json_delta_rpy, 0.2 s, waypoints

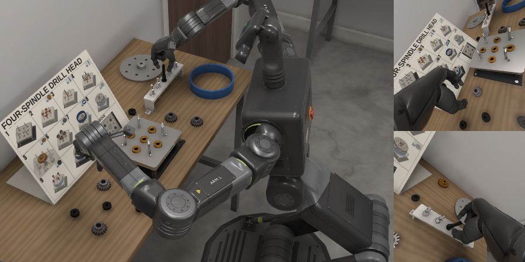R 464 -254 121, 0 0 -100, 97 -23 0, 15, tips 15 25 124, 16 68 125, 6 43 74, -10 40 66, -22 39 60. L 518 259 142, 0 0 -100, -57 82 0, 34, tips 15 -22 124, 24 -71 125, 6 -71 125, -10 -40 66, -21 -39 60. Camera -45 1357 1391, 17 -71 -68, -97 -23 0

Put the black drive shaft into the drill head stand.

{"right": {"position": {"x": 0.5, "y": -2.9, "z": 0.0}, "thumb": {"thumb_x": 0.5, "thumb_y": 0.2, "thumb_z": -0.5}, "index": {"index_x": -0.2, "index_y": 0.1, "index_z": 0.0}, "middle": {"middle_x": -0.3, "middle_y": 0.1, "middle_z": 0.6}, "ring": {"ring_x": 0.0, "ring_y": 0.0, "ring_z": 0.6}, "little": {"little_x": 0.2, "little_y": 0.0, "little_z": 0.5}}, "left": {"position": {"x": -0.1, "y": 0.1, "z": 0.0}, "grip": 0.36, "thumb": {"thumb_x": -0.2, "thumb_y": 0.0, "thumb_z": 0.0}, "index": {"index_x": 0.5, "index_y": -0.2, "index_z": 0.3}, "middle": {"middle_x": 0.0, "middle_y": -0.4, "middle_z": 0.0}, "ring": {"ring_x": 0.0, "ring_y": -0.2, "ring_z": -0.3}, "little": {"little_x": 0.2, "little_y": -0.2, "little_z": -0.2}}}
